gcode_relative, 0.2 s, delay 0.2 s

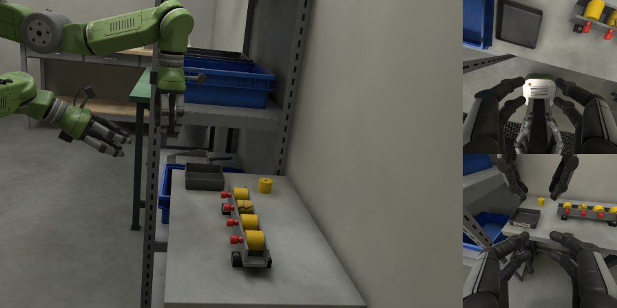R 389 5 145, 89 0 -47, 0 -100 1, 31, tips 18 -24 147, 18 23 146, -18 23 146, -18 -24 147. L 502 7 194, 0 0 -100, 0 -100 0, 48, tips 18 32 147, 18 -32 147, -18 -32 147, -18 32 147. Base. Camera 288 -975 472, 35 88 -32, 93 -34 11

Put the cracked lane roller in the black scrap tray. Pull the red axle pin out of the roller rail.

T1 G91 G1 X0.0 Y-0.7 Z0.0 A0.0 B0.0 C0.0 S31.2
T2 G91 G1 X0.0 Y-0.7 Z0.0 A0.1 B0.1 C0.0 S48.5
M100 (base) 42.3 -17.2 -4.7
